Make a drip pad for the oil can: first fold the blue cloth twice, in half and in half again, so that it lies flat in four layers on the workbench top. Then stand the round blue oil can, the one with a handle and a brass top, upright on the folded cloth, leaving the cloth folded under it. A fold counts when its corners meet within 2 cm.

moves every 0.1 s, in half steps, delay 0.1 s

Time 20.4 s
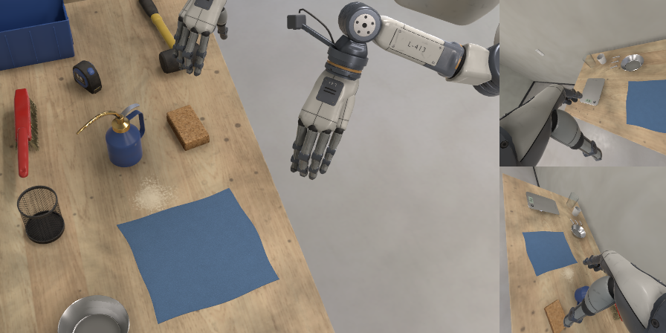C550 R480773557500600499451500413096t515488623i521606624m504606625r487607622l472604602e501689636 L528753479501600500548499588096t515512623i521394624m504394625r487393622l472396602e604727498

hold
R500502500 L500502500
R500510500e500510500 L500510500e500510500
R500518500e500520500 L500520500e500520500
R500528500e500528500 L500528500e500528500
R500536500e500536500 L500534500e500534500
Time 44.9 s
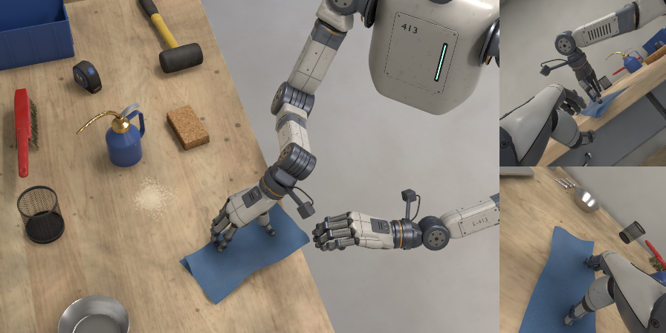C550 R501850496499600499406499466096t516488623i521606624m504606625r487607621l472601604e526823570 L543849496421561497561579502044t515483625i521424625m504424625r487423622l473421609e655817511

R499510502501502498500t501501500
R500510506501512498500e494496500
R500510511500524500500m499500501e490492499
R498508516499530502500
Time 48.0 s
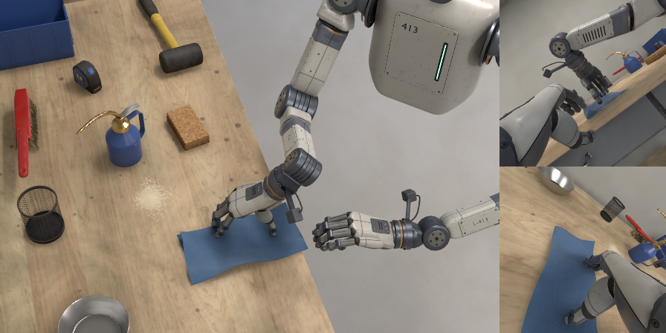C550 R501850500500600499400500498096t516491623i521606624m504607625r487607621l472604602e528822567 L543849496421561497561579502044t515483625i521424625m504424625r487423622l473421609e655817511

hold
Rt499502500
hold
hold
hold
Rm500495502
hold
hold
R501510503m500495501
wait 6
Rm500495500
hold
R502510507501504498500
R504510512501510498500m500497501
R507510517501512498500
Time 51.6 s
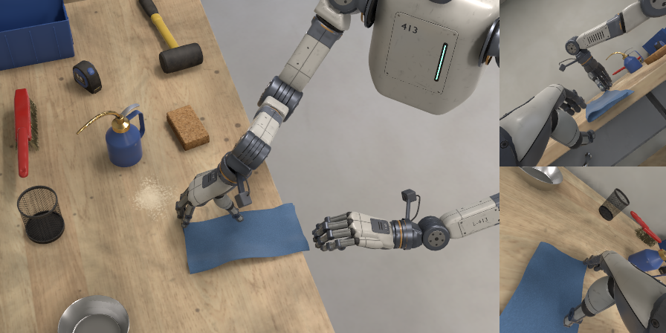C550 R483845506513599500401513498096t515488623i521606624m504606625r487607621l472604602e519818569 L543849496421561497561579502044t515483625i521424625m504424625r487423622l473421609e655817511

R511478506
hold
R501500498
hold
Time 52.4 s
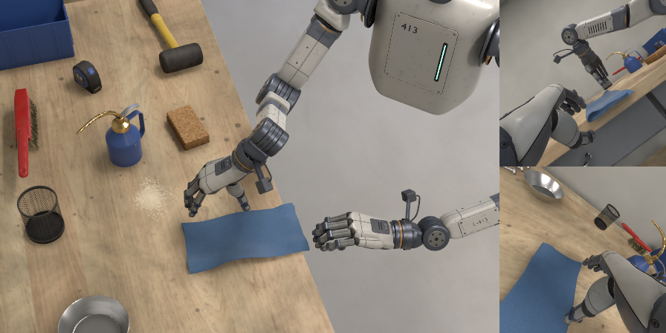C550 R489839509500600497401500488086t515498624i521599626m504600625r488600622l472600605e519820575 L543849496421561497561579502044t515483625i521424625m504424625r487423622l473421609e655817511

R551488524487478525500t500512500i500489500m500488500r500488500l501494503
R553488525489478526500t500513500i500489500m500488500r500488500l501490503
R553492525487478525500t500512500i500489500m500488500r500488500l500489502
R555494524487478525500t500505500i500489500m500489500r500489500l500487501
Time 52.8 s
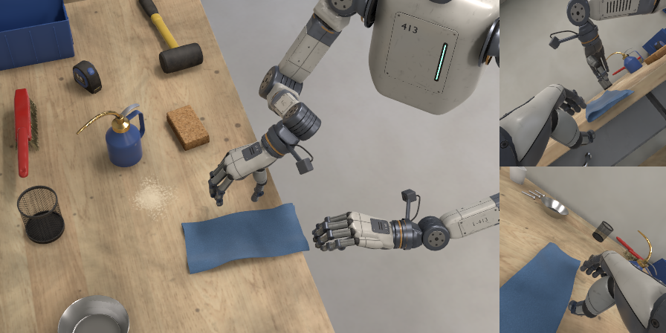C550 R499836514482597486406479474054t515514625i521583626m504584625r488584622l473587609e521826588 L543849496421561497561579502044t515483625i521424625m504424625r487423622l473421609e655817511

R558496522488478523500t500502500i500495500m500495500r500495500l500495500
R557500520488480523500t500498500i500499500m500501500r500496500l500496500
R557504520487478525500t500506499i500497499m500499499e500502555
R555508519487478525500t500502500i500499500m500497500e498498554
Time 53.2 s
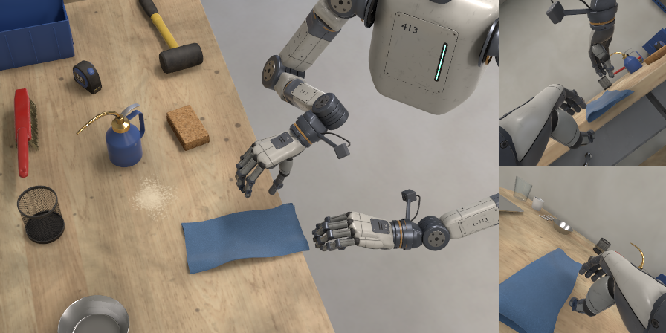C550 R511835518467590472417458462047t515516624i521577625m504580625r488577622l473580609e522827600 L543849496421561497561579502044t515483625i521424625m504424625r487423622l473421609e655817511

R555512519488478523500t500508499i500495499e501496551
R552518516488478523500t500499500i500501500e502494549
R548526515487478525500i500501500e501492547
R545532516487478525500e500490542 L497500503500502500500
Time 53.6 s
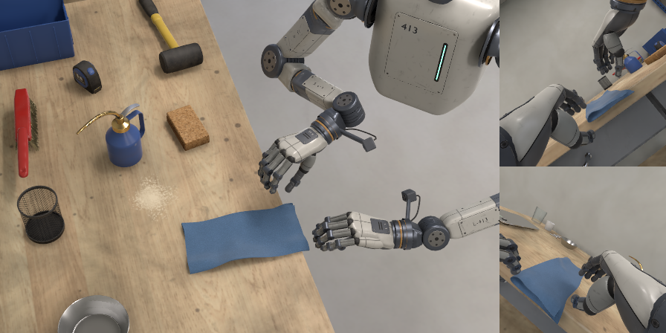C550 R521839521456579458434440455042t515519624i521576625m504576625r488577622l472579609e522826611 L543849496421561497561579502044t515483625i521424625m504424625r487423622l473421609e655817511

R542536515487478525500e501490534 L494502506
R538540511487480525500e500490525 L488502509500504500500
R537544511488480523500e500494517 L488504509500506500500
R526536509489482519500 L491502507500506500500
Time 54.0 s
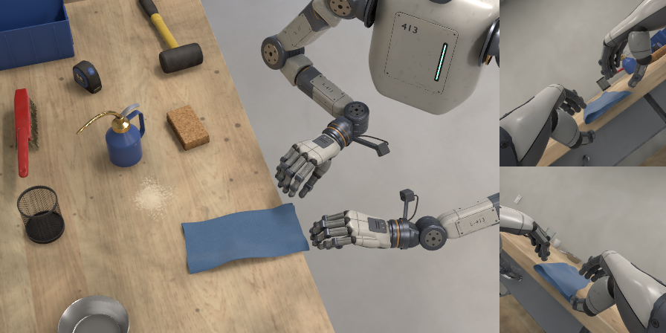C550 R529846523451567445452426453044t515518624i521576625m504576625r488577622l472579609e522825616 L541850497421561499561579501044t515483625i521424625m504424625r487423622l473421609e654817511

R516524508493488513500 L494500506
R508512503496494505500 L497500503502502501500
hold
R500500500 L500500500
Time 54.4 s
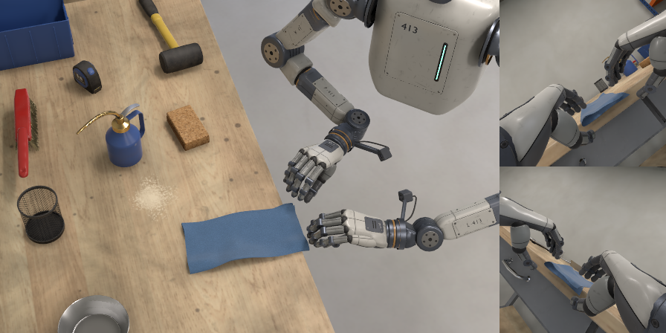C550 R532850524450560438462420453044t515518624i521576625m504576625r488577622l472579609e522824618 L540850498421561501561579500044t515483625i521424625m504424625r487423622l473421609e652817510

hold
R498502499 L498500499
R493506491 L488506498
R485512482 L477514494
R479516482 L473518493
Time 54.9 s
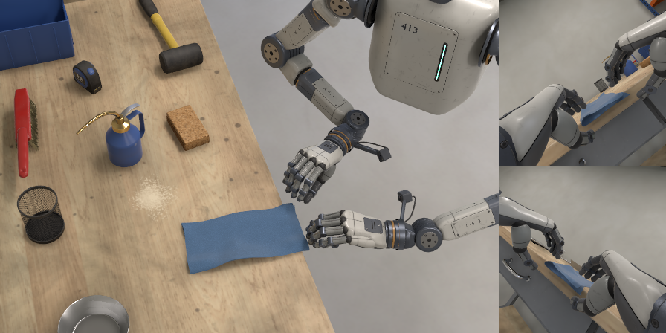C550 R531851523450560438462420453044t515518624i521576625m504576625r488577622l472579609e522824616 L538851498420561501561580500044t515483625i521424625m504424625r487423622l473421609e649818509

R477518486 L473518493
R480516491 L479516495
R485512495 L484512497
hold
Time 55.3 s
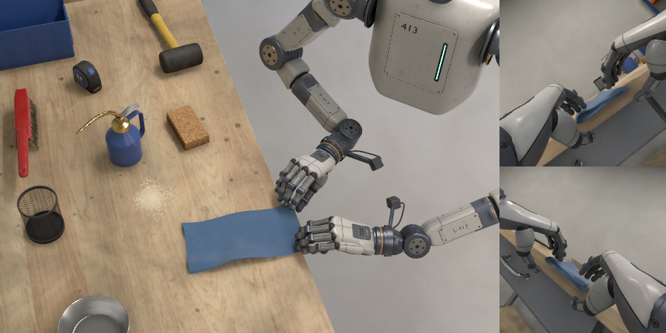C550 R527854521450561438461420453044t515518624i521576625m504576625r488577622l472579609e521824615 L533854496421561501561579500044t515483625i521424625m504424625r487423622l473421609e643819510

hold
R500500500 L501500498
hold
hold
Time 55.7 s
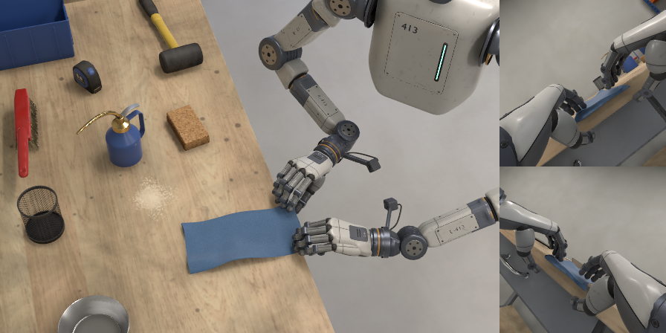C550 R526855520450561438461420453044t515518624i521576625m504576625r488577622l472579609e521824615 L532855496421561501561579500044t515483625i521424625m504424625r487423622l473421609e643819510

R499498497t500505500i500495500m500495500r500495500l500495500 L497498501t500494500i500504500m500505500r500505500l500505500
R499496496 L496496501
R498496493i500495500m500495500r500495500l500495500 L494494500t500495500i500504500m500505500r500505500l500505500
R496496492t500503500i500496500m500495500r500495500l500495500 L492494499t500495500i500504500m500505500r500505500l500505500
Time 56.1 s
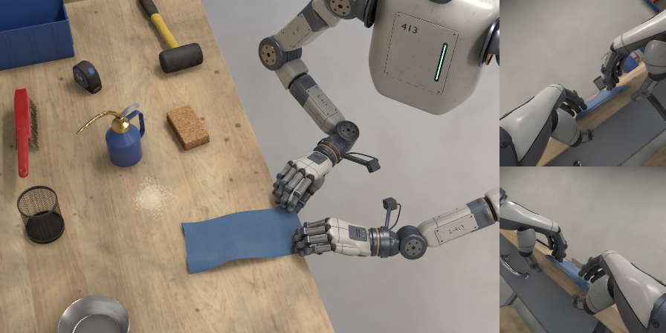C550 R526854520450561438461420453035t515522624i521572625m504572625r488572622l472575609e521824615 L532854496421561501561579500035t515478625i521427625m504428625r487428622l472426609e643819509

R496496492t500503500i500496500m500495500r500495500l500495500 L492496499t500495500i500504500m500505500r500505500l500505500
R498494493t500503500i500496500m500495500r500495500l500495500 L494496498t500495500i500504500m500505500r500505500l500505500
R500494494t500504500i500496500m500495500r500495500l500495500 L496494499t500495499i500504500m500505500r500505500l500505500
R499496496t500504500i500496500m500495500r500495500l500495500 L497494501t500495499i500504500m500505500r500505500l500505500
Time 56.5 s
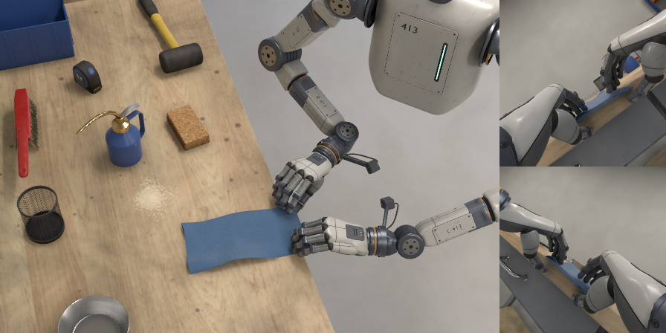C550 R525853518450561438461420453026t515525624i521567625m504566625r488566622l472568609e521824614 L530853496421561501561579500024t515472625i521432625m504434625r487434622l472432609e642819509

R499496497t500504500i500495500m500495500r500495500l500495500 L499494502t500496500i500504500m500505500r500505500l500505500
R500494500t500504500i500495500m500495500r500495500l500495500 L502494501i500504500m500505500r500505500l500505500
R501494503t500504500i500495500m500495500r500495500l500495500 L502494501t500497500i500504500m500505500r500505500l500505500
R501494504t499504500i500495500m500495500r500495500l500495500 L502494501t500496500i500504500m500505500r500505500l500505500
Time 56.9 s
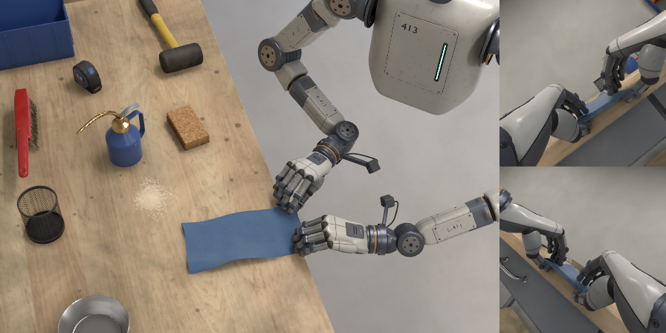C550 R525852518450561438461420453015t516530624i521561625m504559625r488559622l472562609e520824614 L530852496421561501561579500014t515468624i521438625m504440625r487440622l472438609e642818509

R499494502t499504500i500495500m500495500r500495500l500495500 L502494501t500495500i500504500m500505500r500505500l500505500
R499494502t500504500i500495500m500495500r500495500l501494500 L504494501t500496500i500504500m500505500r500505500l500505500
R500494500t500505500i500495500m500495500r500495500l501494500 L501494503t500495500i500505500m500505500r500505500l501505500
R500494500t500505500i500495500m500494500r500495500l500494500 L499496502t500495500i500505500m500506500r500506500l501505500
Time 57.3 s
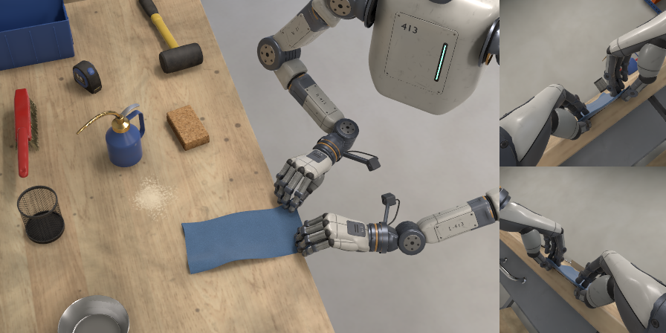C550 R525851518450561438461420453003t515535624i521554626m504552626r488552622l472554609e520824614 L531850497421561501561579500003t515463625i521443625m504446626r487448622l472446609e643818508

R500496500t500505500i500494499m500494500r500495500l500495500 Lt500494500i500505500m500507499r500506500l500505500
Rt500506499i500493498 Lt500492499i500506499
Rt500504499i500496499m500497499 L502500501t500496499i500507499m500503498
Rt501514496i499492497m501495497
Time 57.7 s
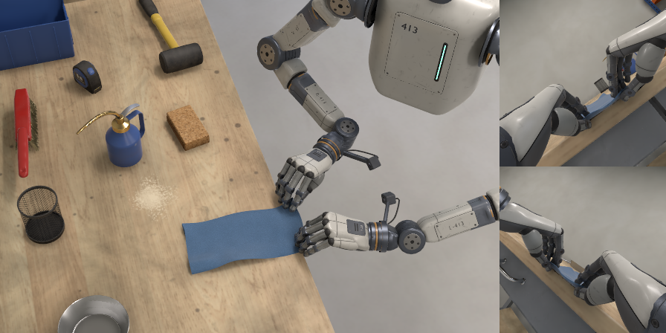C550 R525850518450561438461420453001t515535625i522552626m504549627r488547622l472549609e520824614 L530850497420561501561580500001t515463626i521447626m503448627r487453622l472451609e643818508

Rt502523492i498487495m501492496 L500502500t500493498i500504499m501505498
Rt503529488i498484493m501491495 Lt501483495i499507497m501507497
Lt502474490i498511495m501509496
Lt503468487i498514494m501510495
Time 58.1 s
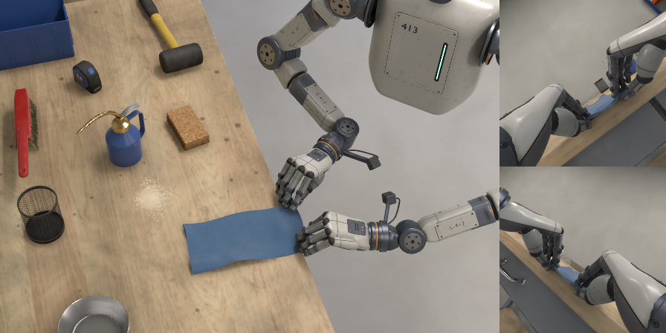C550 R525850518450561438461420453000t515536625i521551626m504550627r488547622l472549609e520824614 L531850497420560501560580500000t515464626i521449626m504449627r487454622l472451609e644818508

hold
hold
hold
hold
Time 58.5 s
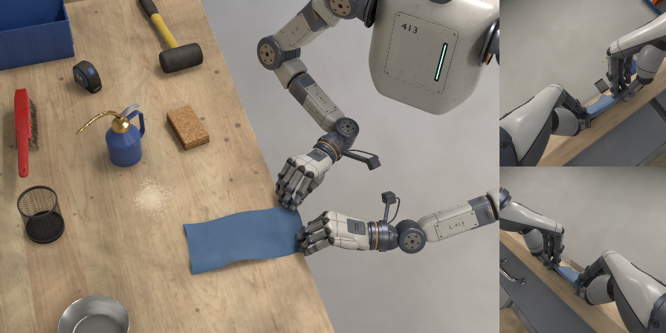C550 R525850518450561438461420453000t515536625i521551626m504550627r488547622l472549609e520824614 L530850497420560501560580500000t515462626i520448626m504449627r487454622l472451609e643818508

R498494499508500496500 L500498500499500491500
R498486499514500490500 L498490499500500483500
R498478499520500486500 L498482499499500474500
R498474499524500481500 L497474501501500468500
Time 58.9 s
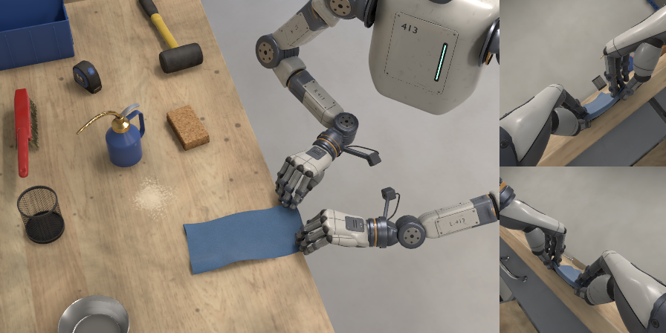C550 R525848518454569444456428446000t515536625i521551626m504550627r488547622l472549609e518823615 L530848497427569501569573499000t515462626i520448626m504449627r487454622l472451609e644813503

R499472497527500478500 L497470501499500466500
R499470497527500478500e483494477 L497468501499500466500
R499464497526500480500 L497462501500500464500
R500458500528500480500 L499456502500500464500
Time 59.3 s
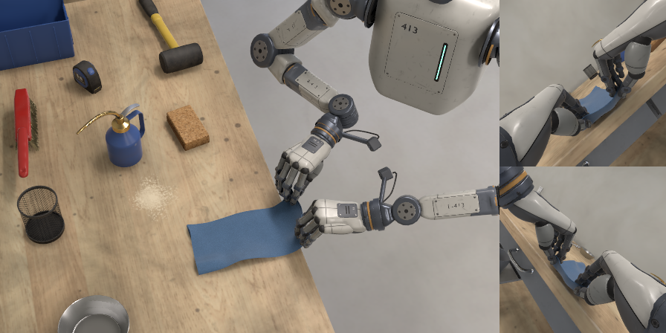C550 R525843518466583457447445436000t515536625i521551626m504550627r488547622l472549609e516822613 L531843497445583501583555499000t515462626i520447626m504449627r487454622l472451609e642799494

R503450499529500478500 L502448501499500466500
R504450499526500480500 L504446501499500466500
R504456501523500483500 L502450501500500470500e442360501
R504464501517500487500 L503460499500500477500e452384515
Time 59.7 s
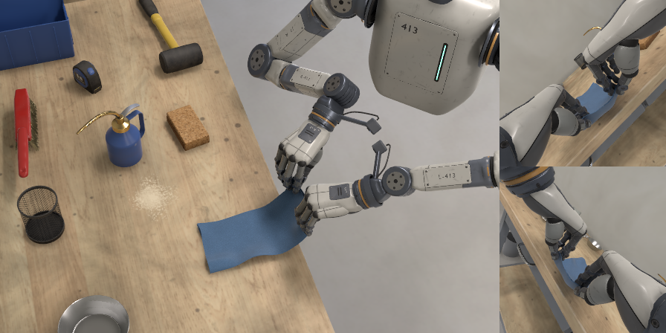C550 R527832518480594474440467427000t515536625i521551626m504550627r488547622l472549609e514822602 L532832498467595500595533499000t515461626i520447626m504449627r487454622l472451609e632769486

R504478501512500491500 L501474496498500487500
hold
hold
hold
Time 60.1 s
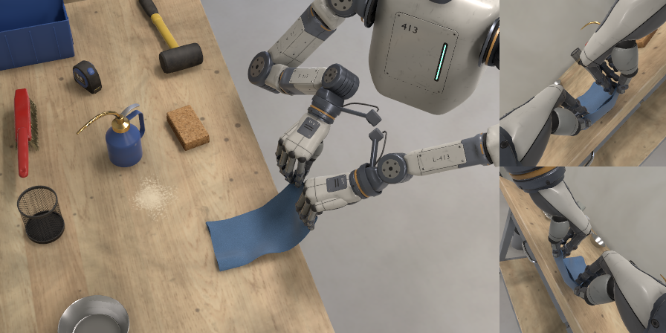C550 R527828519485597480439475425000t516536625i521552626m504550627r488547622l472549609e514822594 L533828498476597500597524500000t516461625i520447626m504449627r487454622l472451609e626754488

hold
R484502497 L483498494
R467502493 L466500488499502502500
R449506488499500502500 L447502483
R438508484 L433504481
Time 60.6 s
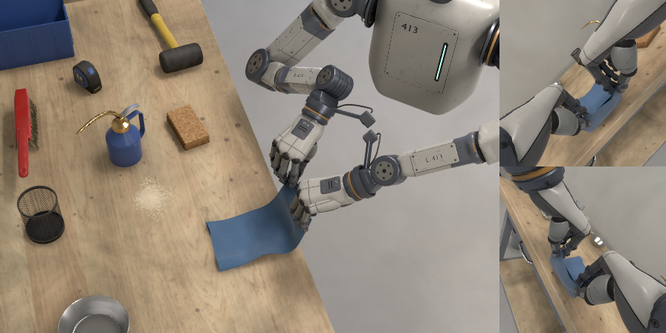C550 R521828517485597480439475425000t516536625i521552626m504550627r488547622l472549609e511820597 L527829496476597501597524499000t516461625i520447626m504449627r487454622l472451609e618752490

R432512482 L429508479
R432518482499500502500 L429512479499500504500
R434524483 L431518480
R438530483 L435526481e428536536
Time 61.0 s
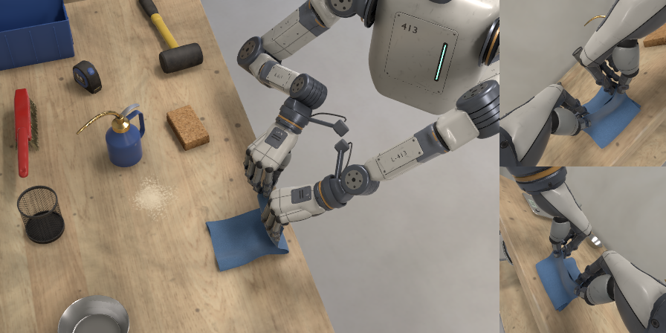C550 R507831513484597480439474425000t516537625i521552626m504549627r488547622l472549609e507816601 L512832491475597500597525500000t516461625i520447626m504449627r487454622l472451609e599750499

R440540483499500502500 L436534482501502504500e441558528
R443546486499500504500 L442542484e457576521
R451548489e495494515 L450546487e468584518
R456546491e497496509 L457546489e473588522
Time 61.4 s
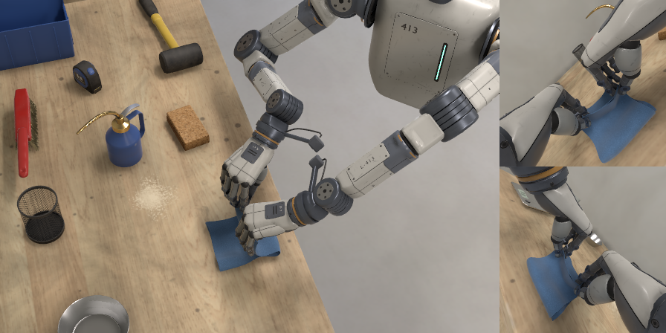C550 R496840509483596479440473425000t516537625i521552626m504549627r488547622l472549609e506815604 L500840488474596501596526499000t516461625i520447626m504449627r487454622l472451609e589765504

R468536493e500498506 L468536493e480570521
R478528496 L480526495499500502500
R489516500 L490514499
hold
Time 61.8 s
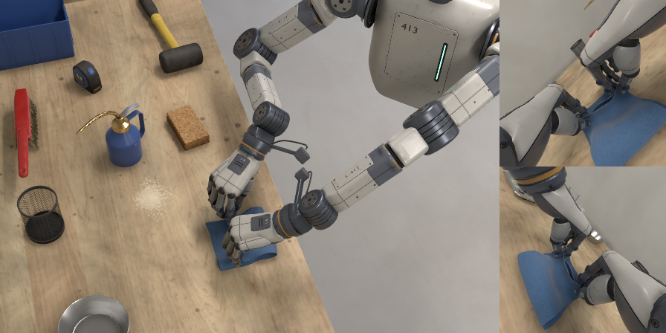C550 R491845508483596478439472425000t516536625i521552626m504549627r488547622l472549609e506814605 L495845487473596501596527499000t516461625i520447626m504449627r487454622l472451609e585775508

R499510502
hold
hold
R496502501503498499500i498485494l500501500 L498502499501498504500r500499500
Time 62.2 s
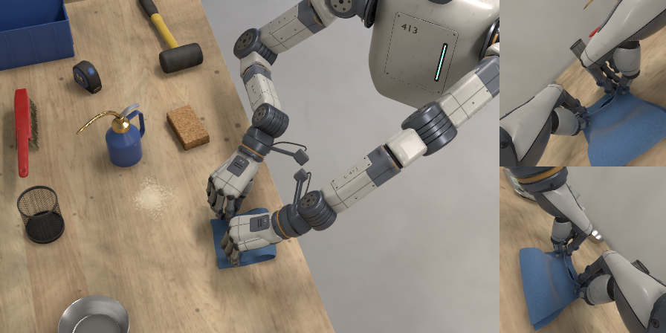C550 R491846508483596479439473425000t516537625i521552626m504549627r488547622l472549609e506815605 L495846487473596500596527499000t516461625i520447626m504449627r487454622l472451609e585776508

R492500499506498496500t501515494i499496498m500501498r499509501l498508502 L496502499499494508500t501483493i500505498m500502498r499492501l498494501
R489498496506498496500t500491499i502518502m499517500r499523502l497522503 L492500497499494510500t500505498i501490499m500486499r499481501l497483502
R486498497508496496500t500474500i503530500m500529500r499530500l500534500 L489498496499494510500t499521500i501481500m500474501r499475500l501473500
R482496496508496494500t499469500i502526499m500529499r500527499l502526498 L486496497500494511500t499525500i500479499m500480500r500483499
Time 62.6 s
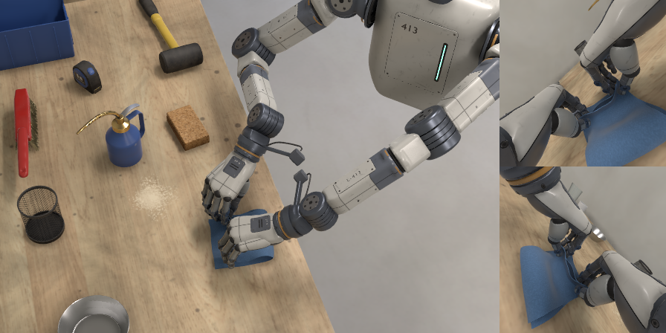C550 R489846508486598483440478423023t515529624i520568628m504566627r486569623l470571612e504813603 L494846486466594498594534503015t515466624i521437626m504435627r486435623l470433611e587777507

R480494495506498494500t500480500i501517498m500517499r501516498l503511498 L484494498500494511500t500517500i500486499m500488499r501491499
R481490493506498496500i500506499m500508499l501506498 L484490497499494508500r501494499l501496499e504518499
R483484494503498497500t500499500 L484486497500494506500t500501500i500499500e501510503
R486474497503498499500l500503499 L489476496500496506500
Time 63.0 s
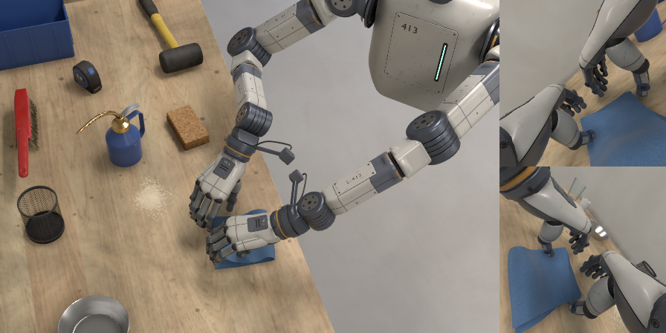C550 R485844507490599487441483421060t515509624i521584626m504583625r487585622l472585610e502811601 L490844485461592497592539507044t515483624i521424625m504424626r487425621l472422609e588780507

R492464499503500499500 L494462498501498504500
R494458504503504499500 L516440491501494503500
R496456511503510499500 L539422484500492500500
R495454515503512499500 L557416477500490500500
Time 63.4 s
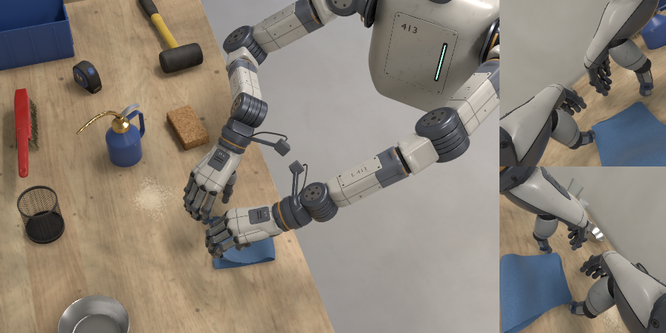C550 R483836507491599488440485422060t515509624i521584626m504584625r487585621l472587609e500808599 L492834484459591495590541510044t515483625i521424625m504423626r487423621l472422609e590774503

R494454517503512497500 L565424472500490500500
R493456519503512497500 L575438467500490500500
R494456523503514499500 L585450462500488500500
R491460525501514498500 L592464460501488498500
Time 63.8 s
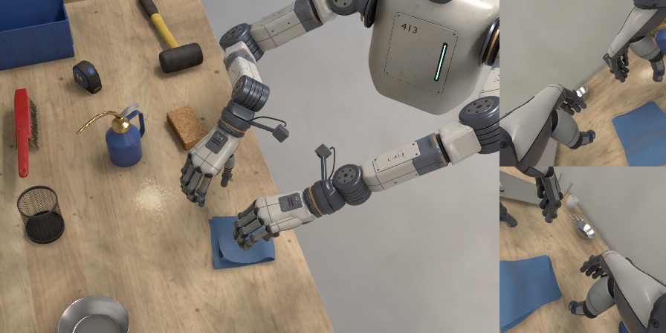C550 R482825512492599491431488428060t515510624i521584626m504584625r487585621l472587609e497804598 L509817476459591491589542519044t515483625i521424625m504423626r487423621l472421609e610754492

R491466525501512498500 L595476459501490498500
R493476519503508499500 L594488457503490499500
R496484511503504499500 L596494457503490499500
R498492506 L593498458501492498500
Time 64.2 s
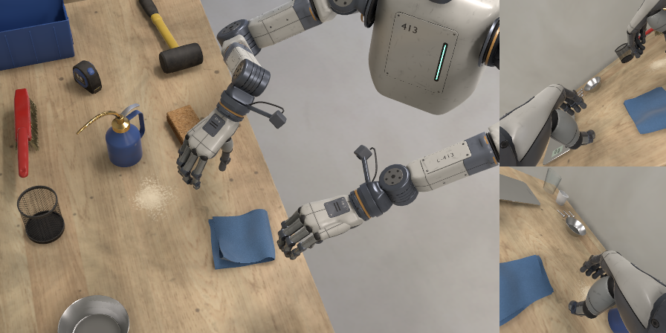C550 R481819516493599493427490433060t515510624i521584626m504584625r487585621l472587609e496802598 L529813467460591488587542526044t515483625i521424625m504423626r487423621l472421609e630750488

L585498462500492500500
L563502471500494500500
L541502480
L523502489
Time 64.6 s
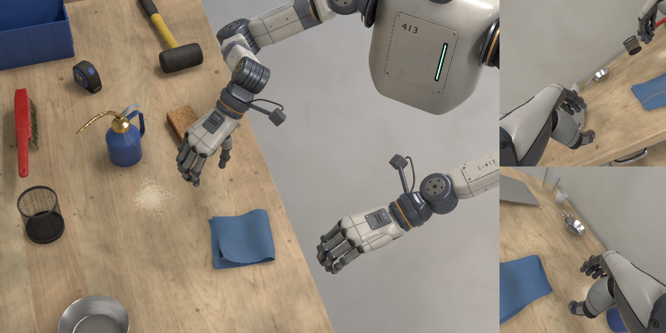C550 R481819516493599493427490433060t515510624i521584626m504584625r487585621l472587609e496802598 L544812460460591486586542530044t515483625i521424625m504423626r487423621l472422609e643750488

hold
hold
hold
R512506485501506496500
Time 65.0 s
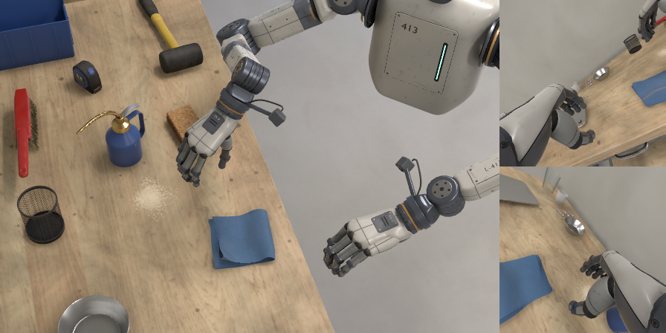C550 R481819516493599493427490433060t515510624i521584626m504584625r487585621l472587609e496802598 L545813460460591486586542530044t515483625i521424625m504423626r487423621l472421609e643750488

R526512469504512495500
R539518456505516493500
R548524449505518491500
R553528446506518489500e527512425
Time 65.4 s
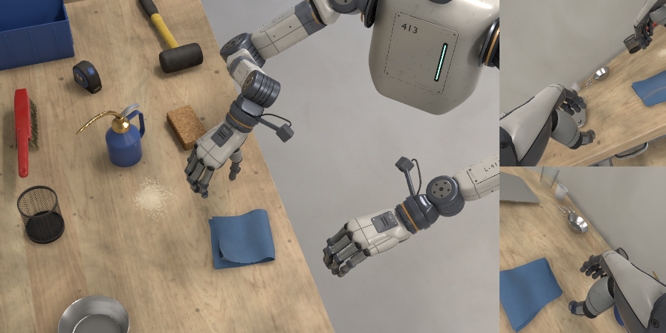C550 R487822509497600497421495439060t515510624i521584626m504584625r487585621l472587609e498805589 L545813460461591486586542530044t515483625i521424625m504423626r487423621l472421609e643750489

R554532449505516491500
R553538453505516491500
R549546456505516491500
R534554459505516491500
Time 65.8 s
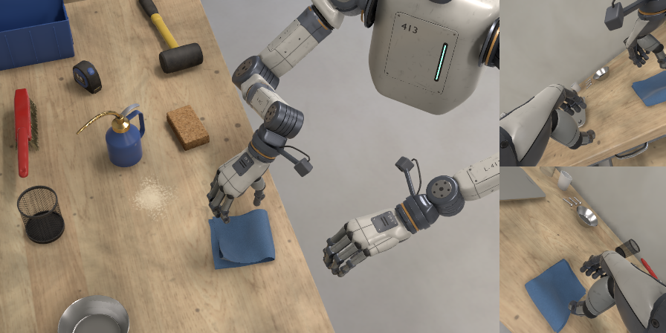C550 R501831498504600502413505451060t515510624i521584626m504584625r487585621l472587609e507808571 L545813460461591486586542530044t515483625i521424625m504423626r487423621l472421609e643749489

R516562461505514491500
R495560466502508494500
R478554471
R477542481
